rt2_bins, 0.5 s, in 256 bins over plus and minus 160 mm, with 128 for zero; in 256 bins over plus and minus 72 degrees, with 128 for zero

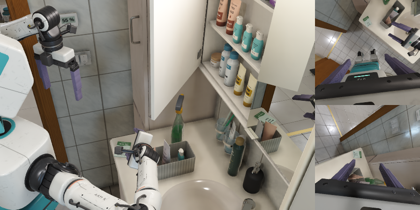R 410 -258 262, 59 60 -55, 68 1 74, 91. L 299 -58 518, 0 0 -100, 0 -100 0, 128. Camera -334 -760 1170, 69 36 -63, 47 -88 0

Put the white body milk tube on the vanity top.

0 172 111 89 164 132 80 74 128 128 128 128 128 128 0
